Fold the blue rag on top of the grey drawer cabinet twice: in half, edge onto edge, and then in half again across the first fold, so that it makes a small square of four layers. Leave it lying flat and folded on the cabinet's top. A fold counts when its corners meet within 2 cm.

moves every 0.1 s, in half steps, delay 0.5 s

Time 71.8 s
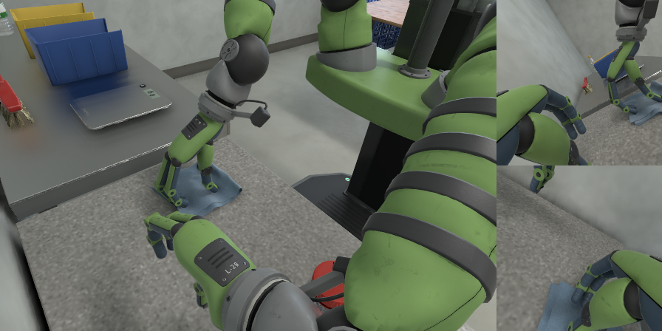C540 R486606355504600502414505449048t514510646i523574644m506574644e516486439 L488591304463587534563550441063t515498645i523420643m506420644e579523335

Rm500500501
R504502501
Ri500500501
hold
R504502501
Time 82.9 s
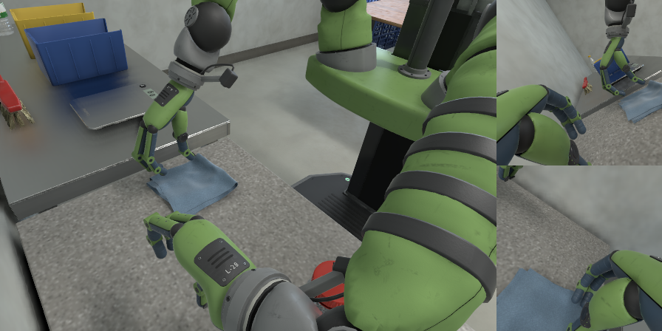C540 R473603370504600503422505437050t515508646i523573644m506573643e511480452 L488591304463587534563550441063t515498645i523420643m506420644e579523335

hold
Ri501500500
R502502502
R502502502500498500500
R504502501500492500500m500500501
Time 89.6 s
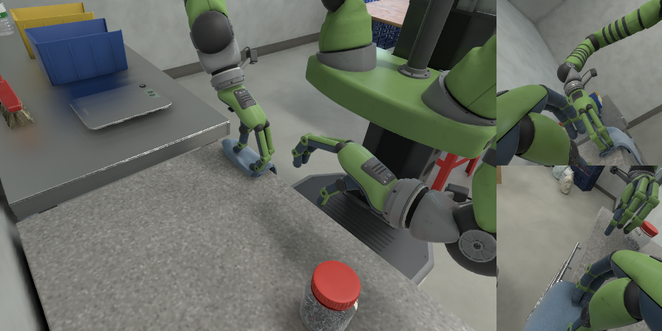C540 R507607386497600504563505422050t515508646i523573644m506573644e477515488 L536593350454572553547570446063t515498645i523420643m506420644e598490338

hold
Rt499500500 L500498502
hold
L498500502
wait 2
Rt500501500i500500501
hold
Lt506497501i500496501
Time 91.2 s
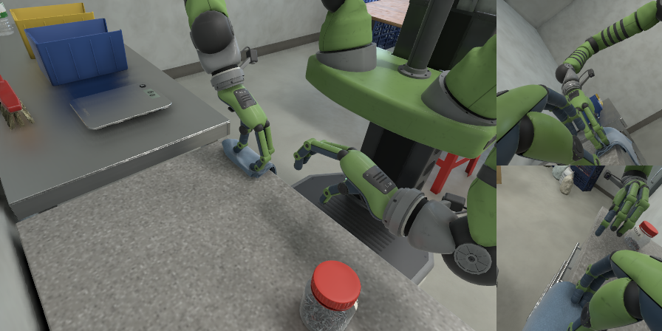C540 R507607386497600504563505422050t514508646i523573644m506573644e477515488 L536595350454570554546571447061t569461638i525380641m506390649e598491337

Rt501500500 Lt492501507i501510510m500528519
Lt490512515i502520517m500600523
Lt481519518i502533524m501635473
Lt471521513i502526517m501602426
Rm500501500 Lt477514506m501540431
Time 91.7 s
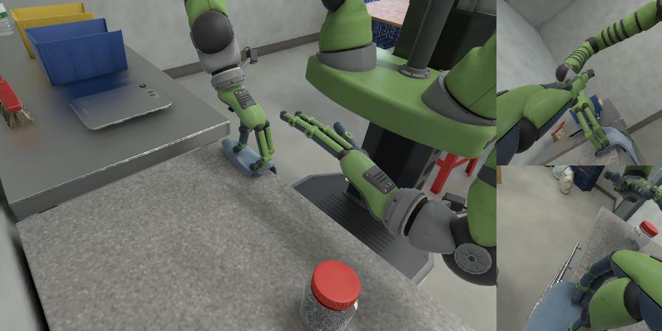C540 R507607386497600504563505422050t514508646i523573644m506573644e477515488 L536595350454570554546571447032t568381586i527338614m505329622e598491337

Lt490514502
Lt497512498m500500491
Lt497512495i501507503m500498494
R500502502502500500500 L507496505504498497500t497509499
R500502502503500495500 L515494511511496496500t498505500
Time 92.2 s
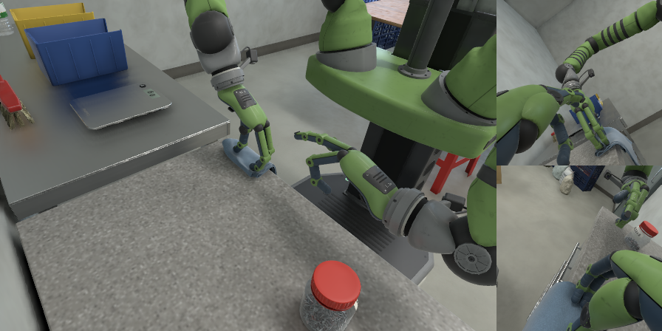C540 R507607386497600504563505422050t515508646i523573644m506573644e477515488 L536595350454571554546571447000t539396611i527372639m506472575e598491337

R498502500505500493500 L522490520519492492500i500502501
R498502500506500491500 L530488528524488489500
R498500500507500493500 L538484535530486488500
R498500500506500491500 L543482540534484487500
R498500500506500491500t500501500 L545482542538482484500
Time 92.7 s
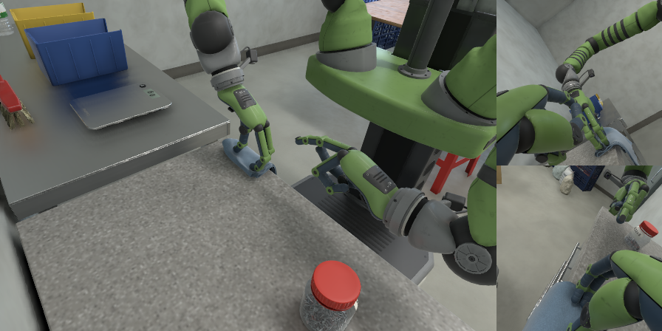C540 R507607386498600504563504422050t515508646i523573644m506573644e476515488 L537594351454570554547571448000t535407609i530380643m506470568e598490337

R498500500506500491500 L545484542540482484500e516500489
R498500500506500491500t499501500 L543490540540482484500e510506488
R498502500506500491500 L538496537540482484500e505514485
R498502500506502491500 L532506534540482484500e500524482
R498500500506500491500 L525512532538482484500
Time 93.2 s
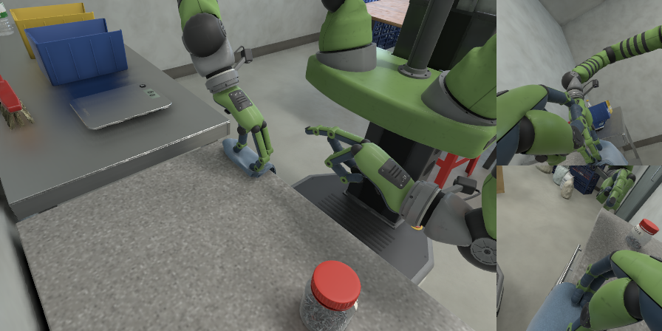C540 R507607385506599509563503423050t515508646i523573644m506573644e475519488 L545591359453560565560576473000t535409608i530381644m506470568e602489336

R498500500506500491500 L519520531538482484500
R498500500506500491500t500499500 L514526528538482484500
R498500500506500491500 L512530528540482484500
R498500500506500491500 L512530526540480484500
R500502502507500493500 L512530526538480484500
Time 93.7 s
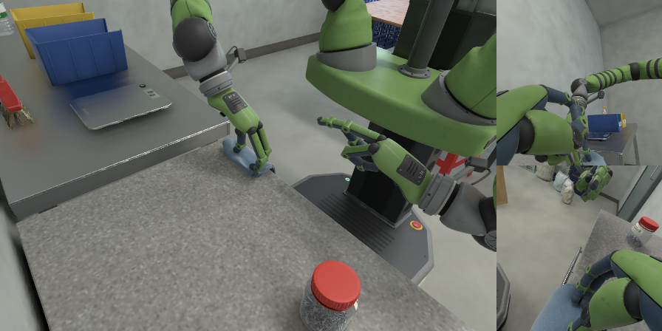C540 R507607385512599512563502422050t515509646i523574644m506573643e475523486 L551590366451547573569572500000t535409608i530381644m506470568e604492332

R500502502 L512530528538480484500
L512530528538482484500
R500500502500500500500t501500500 L510530529540482484500e487564478
L510532529540482484500e486568480
L508538529540482484500
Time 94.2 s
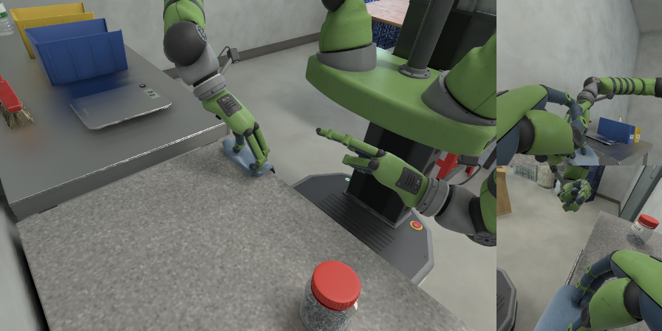C540 R507607385519597517563501422050t514508646i523574644m506573643e474526485 L554596372444531577575558532000t535409608i530381644m506470568e602503327

L502550530538482484500
Rt500501500 L496562531538482484500e508604470
L490574533536482484500e518618468
Rm500501501 L486582531534482485500
L484582530532484485500
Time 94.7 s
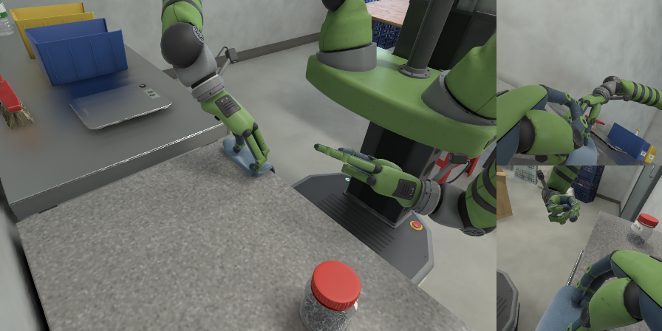C540 R507607385519597517563501422051t515508646i523574644m506573643e474527484 L555602377437517576575539553000t535409608i530381644m506470568e600516322

L481578526528486488500
L484568524524488489500
L486558519519490492500
L491540514513492493500
Rm500501501 L496522509
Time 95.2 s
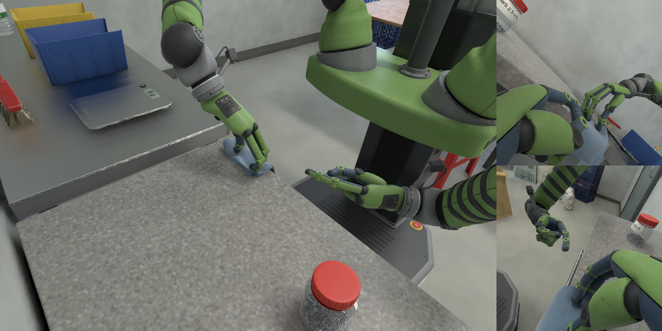C540 R507606385519597517563501422050t515509646i523574644m506573644e474527485 L552616383429505571570514570000t535409608i530381644m506470568e601540316

Rt499499500 L499508504
hold
hold
hold
hold
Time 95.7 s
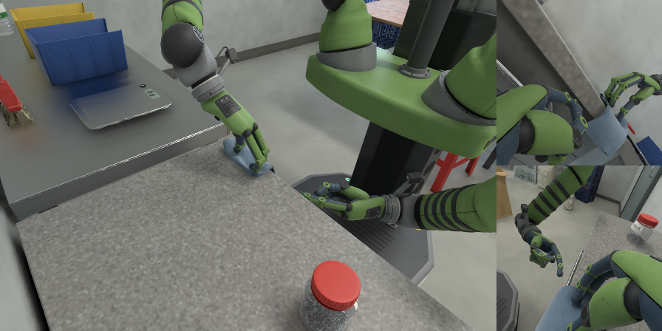C540 R507606385519597517563501422050t515509646i523574644m506573644e474527485 L549627387425499566566500575000t535409608i530381644m506470568e601555317

Lt496492502
hold
Lt495503510
Rt500501500 Lt492522522
Lt495523521
Lt497526519
Lt498529516
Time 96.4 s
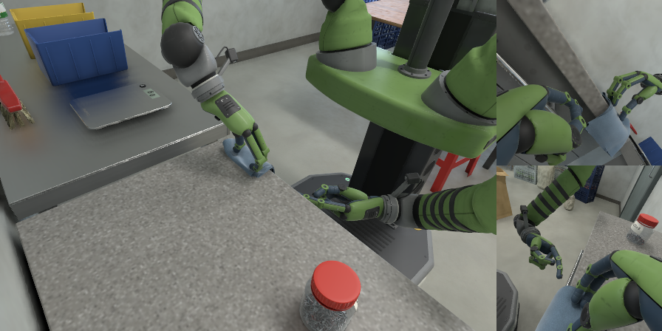C540 R507606385519597517563501422050t515508646i523574644m506573644e474527485 L549627387425500566566500575000t532403610i530381644m506470568e601555317

Lt498530513
Lt497531510
Lt497531506
Lt497528504
Lt497525501
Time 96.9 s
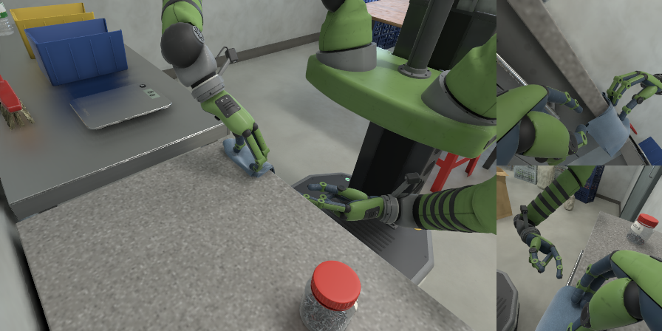C540 R507606385519597517563501422050t515508646i523574644m506573644e474527485 L549627387425500566566500575001t525442642i530381644m505470568e601555317

Lt497523499
Rm500502501 Lt497520498
L493500504t498515498
L479500508502500500500t498515497
L462500514t498518495e472498514
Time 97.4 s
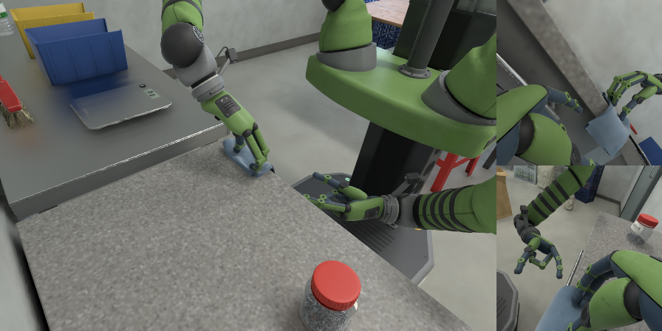C540 R507606385519597517563501422050t515508646i523574644m506573644e474527485 L549627387425500566566500575046t520487650i530381644m505470568e601555317

L451500520t498519495
L444500528t498517494
Rt501500500 L442498535
L441498539
L443498538
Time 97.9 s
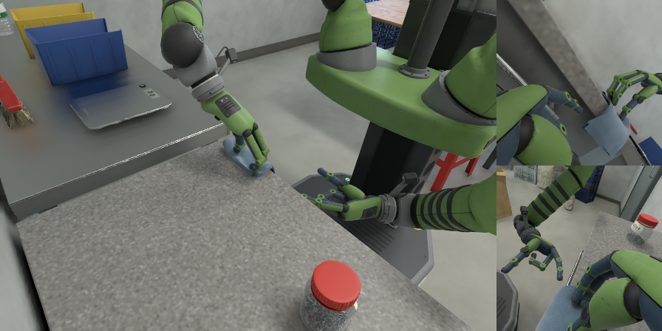C540 R507606385519597517563501422050t515508646i523574644m506573644e474527485 L546628388425499566566500575070t517511647i530381644m505470568e599555318

L447498538
Rt499500500 L452498534
L457498529e468502523
L463498526e470502523
L476498521500502498500e479498517
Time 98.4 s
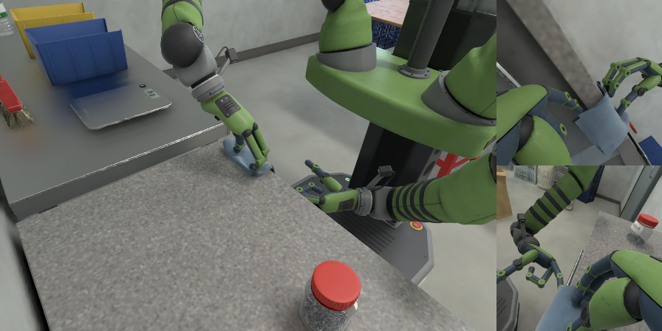C540 R507606385519597517563501422050t516508646i523574644m506573644e474527485 L533628395425499566566500575087t515527641i530381644m505470568e592557322

L496498519500504498500
L514496518500510500500
L528496519500514500500
L532492518500516500500
Rm500501500 L535486519500518500500
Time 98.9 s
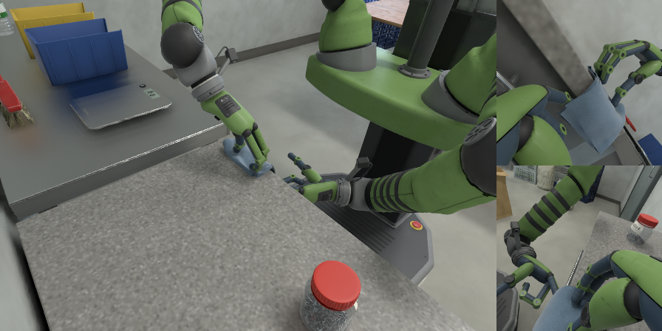C540 R506606385519597517563501422050t515508646i523574644m506573644e474527484 L525628401425500566566499575087t515527641i530381644m505470568e586558327

L534480517500518500500
L534474515500520500500
L531468512500520500500
Rm500501501 L526462507498518500500
Re500502500 L519456504500516500500e498442500
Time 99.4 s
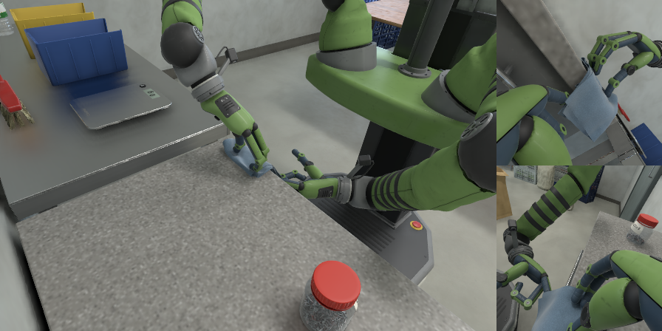C540 R507606385519597517563501422050t515508646i523574644m506573644e474526485 L530627405431500572572499569087t515527641i530381644m505470568e586556326

L515454501500516500500
L510454498500514500500
L505454495500512502500
L501458494500508502500
L499462494500506502500
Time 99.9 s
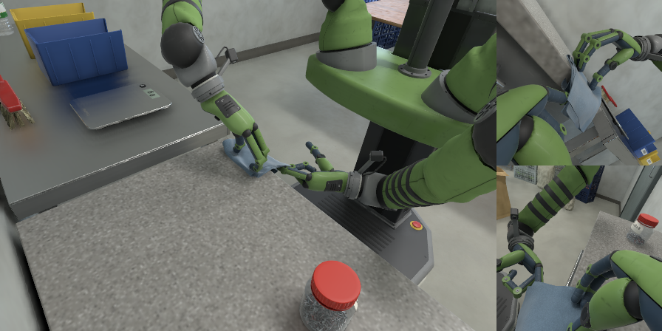C540 R507607385519597517563501422050t515508646i523574644m506573643e474526484 L536619407442500581581499558087t515527641i530381644m505470568e586546325

Rt501500500 L497466495
L494470493500502500500
L495478495
hold
hold
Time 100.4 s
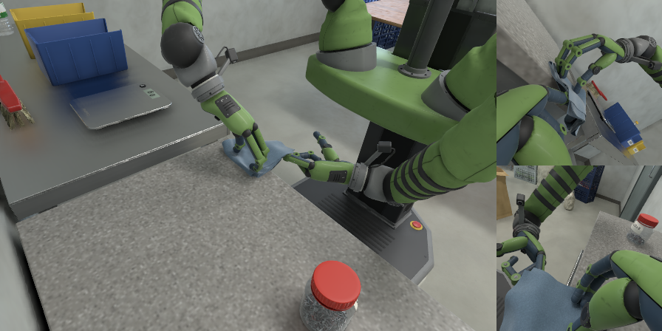C540 R507606385519597517563501422050t515508646i523574644m506573644e474527484 L537611407448500585585499552087t515527641i530381644m505470568e587535325

Rt499500500
hold
hold
L508498498500498500500
L516498497498496500500
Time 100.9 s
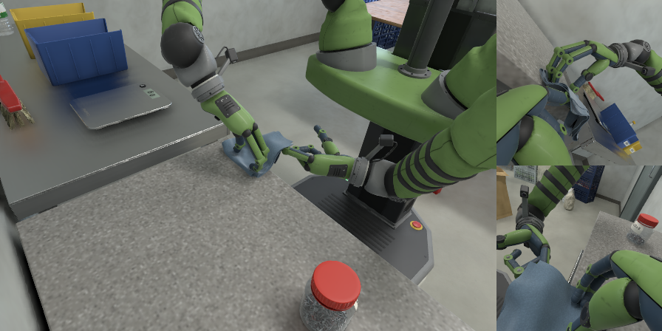C540 R507606385519597517563501422050t515508646i523574644m506573644e474527484 L536607406448500586586499552087t515527641i530381644m505470568e588530325

Rm500501501 L523500493498492500500
L527500492498492502500
L527500492500492502500e507512493
L525498495500494502500e505510495
Le504506497
L510500498500498500500
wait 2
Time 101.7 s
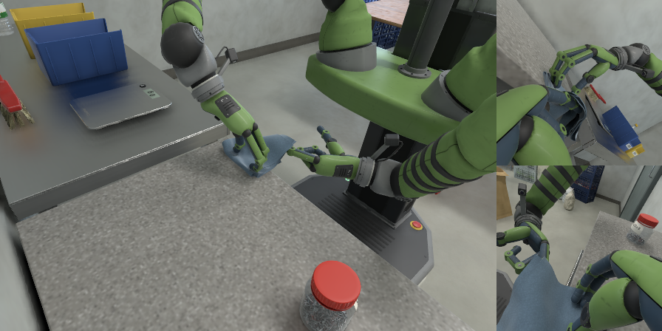C540 R507606385519597517563501422050t515508646i523574644m506573644e474527484 L539607404445500583583500555087t515527641i530381644m505470568e590531324

hold
hold
L500498502
hold
hold
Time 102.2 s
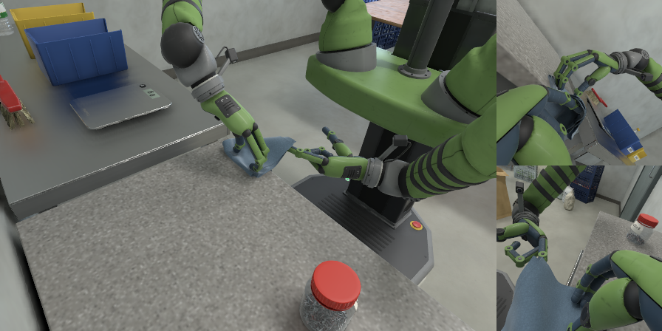C540 R507606385519597517563501422050t515508646i523574644m506573644e474527485 L542607403443500582582500557087t515527641i530381644m505470568e591532323

hold
hold
hold
hold
hold
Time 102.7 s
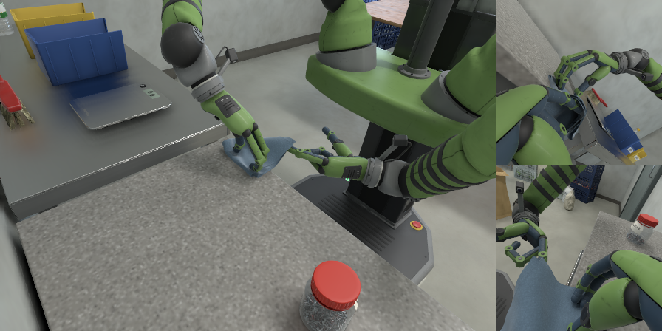C540 R507606385519597517563501422050t515508646i523574644m506573644e474527485 L542607403443500582582500557087t515527641i530381644m505470568e591532323

hold
hold
hold
hold
hold
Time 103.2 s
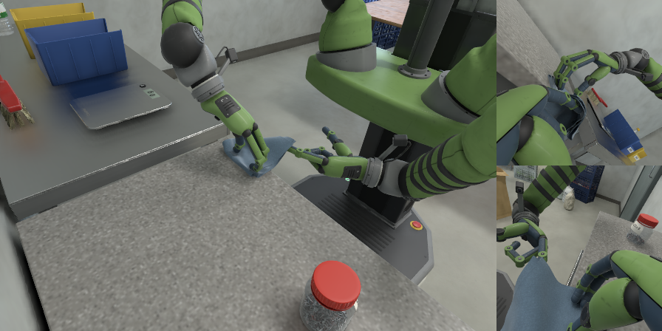C540 R507606385519597517563501422050t515508646i523574644m506573644e474527485 L542607404443500582582500557087t515527641i530381644m505470568e591532323

hold
hold
Rm500502501
hold
hold
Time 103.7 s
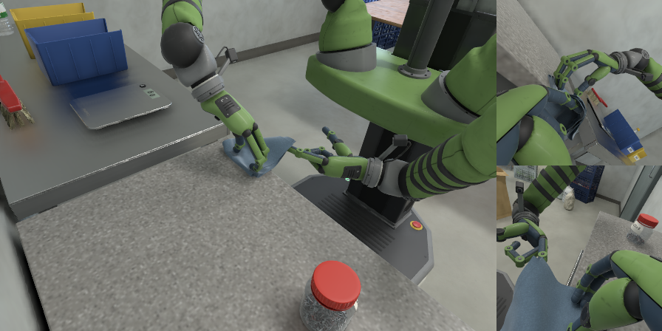C540 R507606385519597517563501422050t515508646i523574644m506573644e474527485 L542607403443500582582500557087t515527641i530381644m505470568e591532323

hold
hold
hold
L505510503
L505522505500498500500
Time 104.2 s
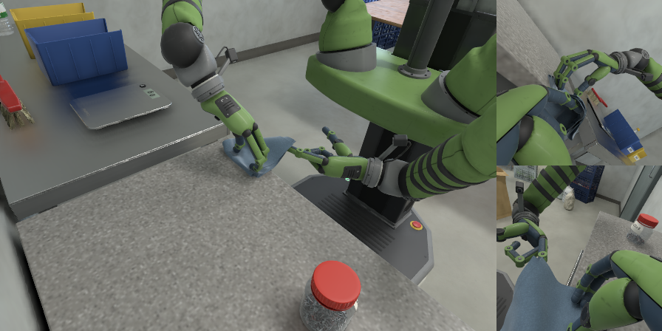C540 R507606385519597517563501422050t515508646i523574644m506573644e474527485 L542607404443500582582500557087t515527641i530381644m505470568e591532323

L507534507
L507540507
L505546505500498500500
L503548504500496500500
L498550500500494500500
